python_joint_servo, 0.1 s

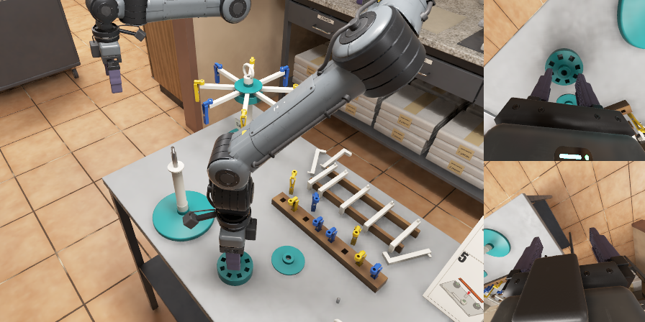R joints 29 -2 -3 75 -2 -98 6, 608 -210 1024, 9 0 -100, 0 -100 0, 94. L joints 70 42 -119 70 -45 -1 -87, 472 370 863, 0 0 -100, -49 -87 0, 46. Torso joints 696. Base. Camera 643 820 1594, -28 -68 -68, -92 39 0
right.servo_j([0.503, -0.027, -0.057, 1.303, -0.035, -1.713, 0.097])
right.gripper.move(0.094)
left.servo_j([1.216, 0.731, -2.078, 1.222, -0.788, -0.020, -1.524])
left.gripper.move(0.046)
torso.move(0.696)
base.move(0.000, 0.000, 0.000)

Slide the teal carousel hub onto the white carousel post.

left.servo_j([1.204, 0.719, -2.078, 1.200, -0.780, -0.014, -1.528])
